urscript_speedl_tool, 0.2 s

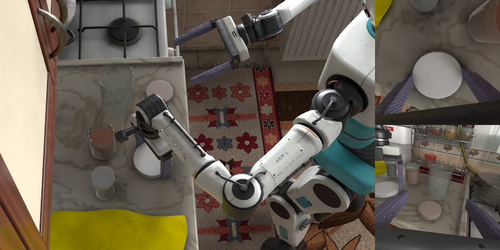R 52 1439 1019, -90 26 -34, -35 0 94, 128. L -35 1535 759, 0 100 0, -59 0 81, 105. Camera 2478, 3 87 49, 100 -4 0

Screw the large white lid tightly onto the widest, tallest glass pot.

speedl(in_tool([0.000, 0.000, 0.000, 0.00, 0.00, 0.00]), a=5) # right
rq_move(0) # right
speedl(in_tool([0.000, 0.000, 0.002, 0.00, 0.00, 0.00]), a=5) # left
rq_move(66) # left
